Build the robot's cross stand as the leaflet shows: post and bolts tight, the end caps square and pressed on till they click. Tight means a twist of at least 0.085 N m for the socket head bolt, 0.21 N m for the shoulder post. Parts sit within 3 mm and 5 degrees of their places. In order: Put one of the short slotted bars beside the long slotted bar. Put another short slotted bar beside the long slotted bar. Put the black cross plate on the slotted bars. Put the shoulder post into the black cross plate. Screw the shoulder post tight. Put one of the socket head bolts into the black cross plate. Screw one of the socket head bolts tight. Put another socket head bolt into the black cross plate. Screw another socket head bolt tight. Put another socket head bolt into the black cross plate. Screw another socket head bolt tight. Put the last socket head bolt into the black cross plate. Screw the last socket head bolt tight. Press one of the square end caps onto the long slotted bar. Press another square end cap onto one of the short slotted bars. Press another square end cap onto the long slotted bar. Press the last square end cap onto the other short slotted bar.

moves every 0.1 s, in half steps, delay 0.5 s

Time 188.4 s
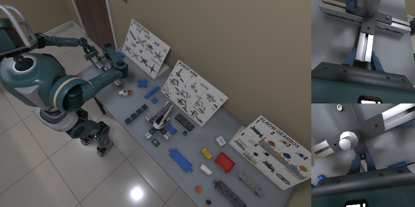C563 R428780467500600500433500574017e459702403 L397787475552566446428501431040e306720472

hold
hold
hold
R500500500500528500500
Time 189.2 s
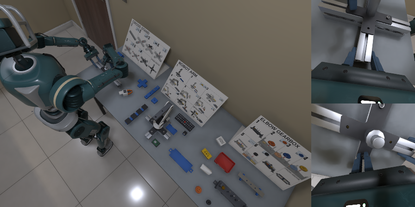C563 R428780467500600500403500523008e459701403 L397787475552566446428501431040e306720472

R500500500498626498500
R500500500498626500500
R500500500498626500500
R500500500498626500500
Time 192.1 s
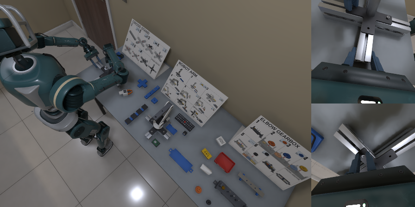C563 R428780467499600500528500404018e458711399 L397787475552566446428501431040e306720472

R500500500502374500500
R500500500502374500500
R500498500500374500500
R500500500500374500500
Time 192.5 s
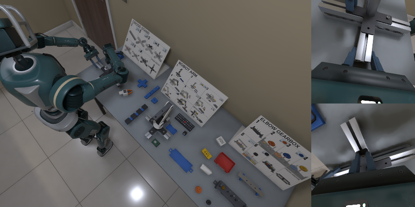C563 R428780467499600500567500426018e458710400 L397787475552566446428501431040e306720472

R500500500502376500500
R500500500502376502500
R502500500502374502500
R502500498500374500500
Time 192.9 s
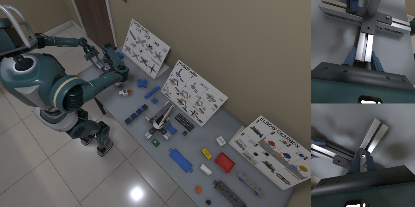C563 R428780467500600500600500506018e458707401 L397787475552566446428501431040e306720472

R500500500502374500500
R498500500502374500500
R500500500500374500500
R500500500500374500500
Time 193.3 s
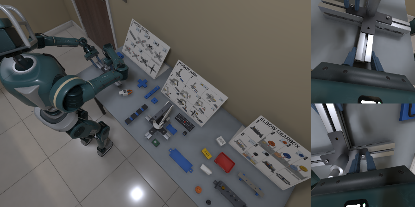C563 R428780467500600500558500582018e459705401 L397787475552566446428501431040e306720472

R500500500502374500500
R500500500502392500500
R500498500500426500500
R500500500500458500482
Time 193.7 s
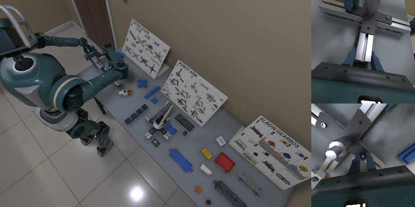C563 R428780467500600500472500596018e459703402 L397787475552566446428501431040e306720472

R500500500500482500500
hold
hold
R500500500500528500500
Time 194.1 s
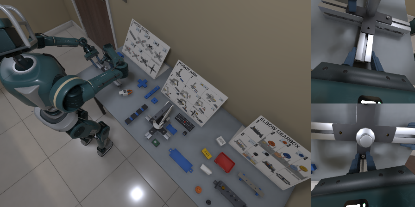C563 R428780467500600500409500541018e459702403 L397787475552566446428501431040e306720472

R500500500498576500500
R500500500498610500500
R500500500498622500500
R500500500500626500500
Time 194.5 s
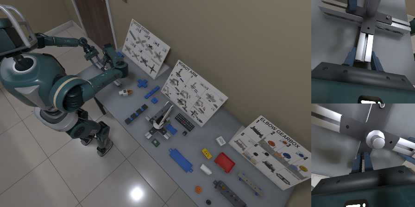C563 R428780467500600500403500523008e459701403 L397787475552566446428501431040e306720472

R500500500498626500500
R500500500498626500500
R500500500498626500500
R500500500498626500500
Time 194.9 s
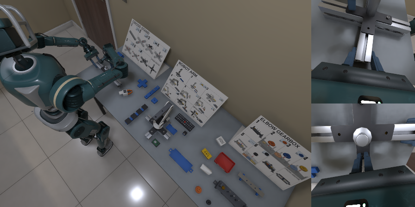C563 R428780467500600499423500563008e459702403 L397787475552566446428501431040e306720472

R500500500498626500500
R500500498498626500500
R500500498498626500500
R500500498498624500500
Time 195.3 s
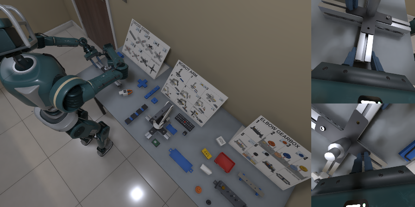C563 R428780467500600500501500600008e459704402 L397787475552566446428501431040e306720472

R500500498498624500500
R500500500498626500500
R500500500498626500500
R500500500498626500500
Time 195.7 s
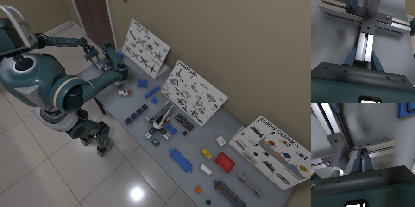C563 R428780467500600500579500561008e459706401 L397787475552566446428501431040e306720472

R500500500498626500500
R500500500498608500500
R500500500500576500500
R500500500500542500500
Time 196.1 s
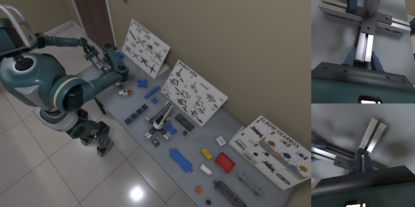C563 R428780467500600500597500477008e458708400 L397787475552566446428501431040e306720472

R500500500500518502500
hold
R500500500500500500500
hold
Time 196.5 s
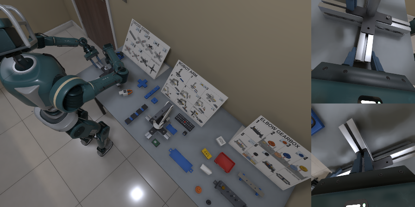C563 R428780467500600500546500411008e458711400 L397787475552566446428501431040e306720472

R500500500500500500510
hold
hold
hold
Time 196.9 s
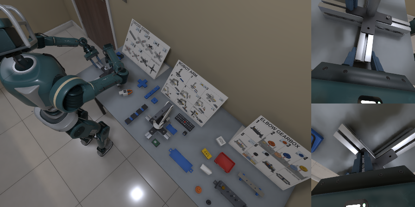C563 R428780467500600500528500404008e458712399 L397787475552566446428501431040e306720472

R500500498500472500500
R500500500500424500500
R500500500500388500500
R498500500502376500500
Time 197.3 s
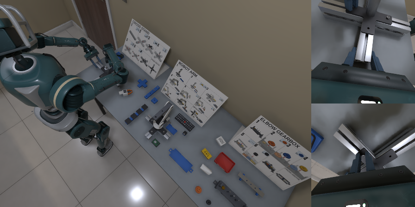C563 R428780467500600500528500404018e458711399 L397787475552566446428501431040e306720472

R500500500502376500500
R500500500502376500500
R500500502500374500500
R500500500500374502500
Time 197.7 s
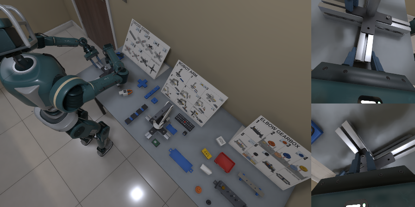C563 R428780467500600500549500413018e458711400 L397787475552566446428501431040e306720472

R500500500500374502500
R500500500502374500500
R500500500502374500500
R500500500502374500500
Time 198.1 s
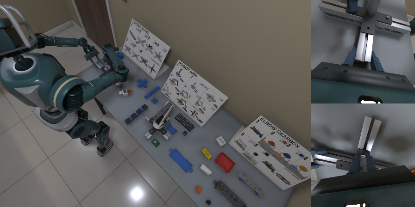C563 R428780467500600500599500483018e458708401 L397787475552566446428501431040e306720472

R500500500500376502500
R500498500500376502500
R500500500502374500500
R500500498502374500500
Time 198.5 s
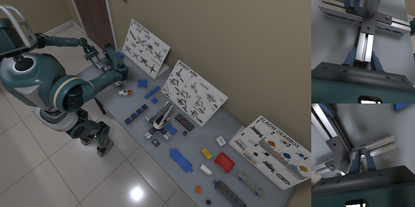C563 R428780467500600500574500567018e458706401 L397787475552566446428501431040e306720472

R500500498500374500500
R500500500500374500500
R500500502502392500500
R500500500502424502500
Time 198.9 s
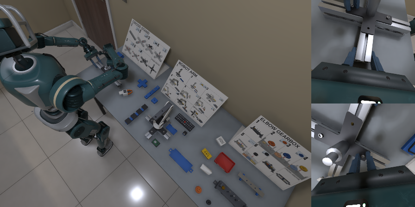C563 R428780467500600499494501600018e459704402 L397787475552566446428501431040e306720472

R500500500500458500482
hold
R500500500500496500500
hold
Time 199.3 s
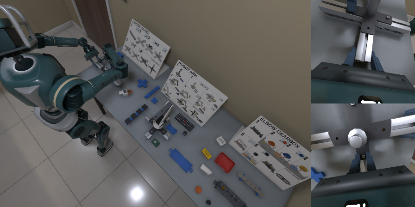C563 R428780467500600499418500557018e459702403 L397787475552566446428501431040e306720472

hold
hold
R500500500498528500500
R500500500498574500500
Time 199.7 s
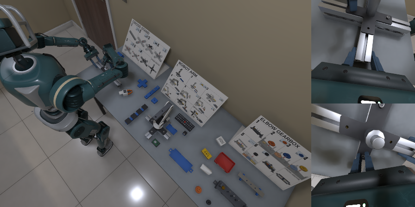C563 R428780467500600500403500524009e459701403 L397787475552566446428501431040e306720472

R500500500498610500500
R500500500500624500500
R500500500498626500500
R500500500498626500500
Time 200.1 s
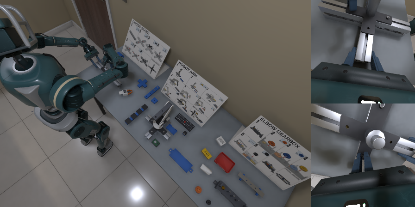C563 R428780467500600500403500525008e459701403 L397787475552566446428501431040e306720472

R500500500498626500500
R500500500498626500500
R500500500498626500500
R500500500498624498500
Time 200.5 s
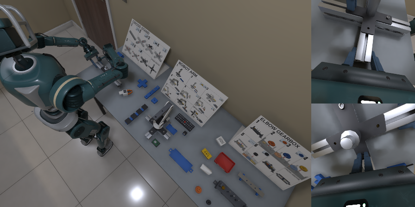C563 R428780467500600500448500585008e459703402 L397787475552566446428501431040e306720472

R500500500498624500500
R500500500498626500500
R500500500498626500500
R500500500498626500500
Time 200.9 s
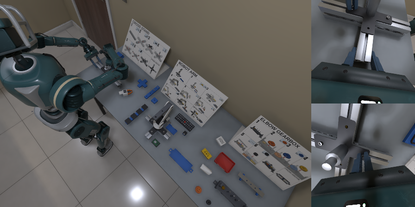C563 R428780467499600500535501594008e459704402 L397787475552566446428501431040e306720472

R500500500500626500500
R500500500498626500500
R500500500498626500500
R500500500498626500500
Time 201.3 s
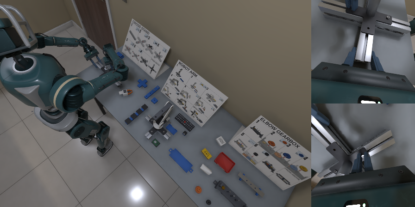C563 R428780467500600500595500532008e458706401 L397787475552566446428501431040e306720472

R500500500500608500500
R500500500500576500500
R500500500498542500500
hold
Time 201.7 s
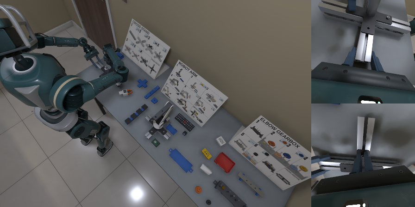C563 R428780467499600500584500445008e458709400 L397787475552566446428501431040e306720472

R500500500500504500500
hold
hold
R500500500500500500510
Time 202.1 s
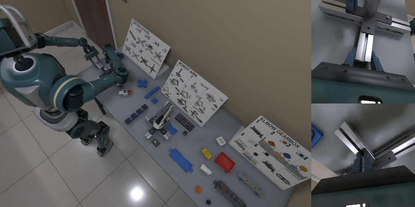C563 R428780467500600500532500405008e458711399 L397787475552566446428501431040e306720472

hold
hold
hold
R500500500500472500500
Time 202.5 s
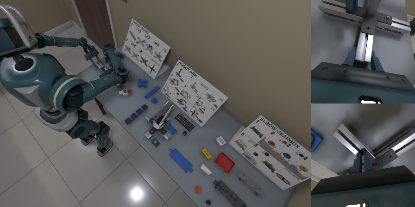C563 R428780467500600500528500404008e457711399 L397787475552566446428501431040e306720472

R500500500500424500500
R500500500500390500500
R500500500502376500500
R500500500502374502500
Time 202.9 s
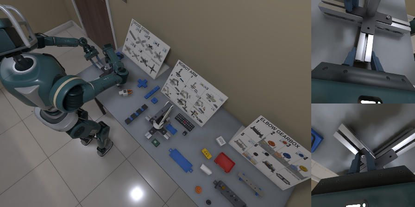C563 R428780467500600500528500404018e458711399 L397787475552566446428501431040e306720472

R500500498500374500500
R500498500502376500500
R498500500502374500500
R500500500500374500500
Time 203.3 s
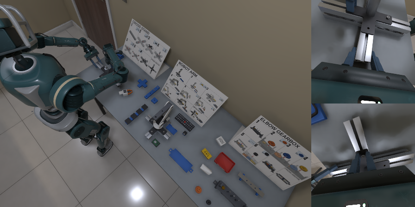C563 R428780467500600500575500433018e458710400 L397787475552566446428501431040e306720472

R500500500500374500500
R500500500502374502500
R500500500502374502500
R500500500500376500500
